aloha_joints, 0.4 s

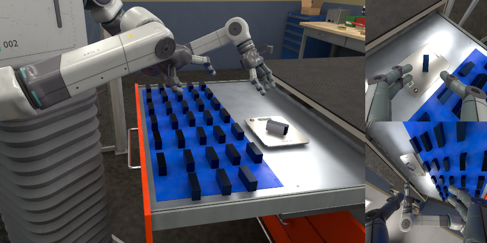R joints 62 12 -66 88 -105 57 31, 478 239 270, 11 75 -66, -82 -31 -48, 88, tips 0 -53 145, 12 52 147, -12 52 147. L joints 12 35 24 93 -140 82 -108, 585 553 175, 58 0 -82, 0 -100 0, 55, tips 0 37 145, 12 -35 146, -12 -35 146. Torso joints 415. Camera 879 -396 514, -51 73 -45, 82 57 1
[0.201, 0.615, 0.421, 1.631, -2.437, 1.438, -1.883, 0.43, 0.000, 0.037, 0.145, 0.012, -0.035, 0.146, -0.012, -0.035, 0.146, 1.082, 0.211, -1.146, 1.534, -1.841, 0.986, 0.546, 0.70, 0.000, -0.053, 0.145, 0.012, 0.052, 0.147, -0.012, 0.052, 0.147, 0.415]

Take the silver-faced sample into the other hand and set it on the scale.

[0.204, 0.630, 0.427, 1.648, -2.424, 1.466, -1.871, 0.44, 0.000, 0.037, 0.145, 0.012, -0.035, 0.146, -0.012, -0.035, 0.146, 1.082, 0.210, -1.146, 1.533, -1.841, 0.986, 0.546, 0.70, 0.000, -0.054, 0.145, 0.012, 0.052, 0.147, -0.012, 0.052, 0.147, 0.415]
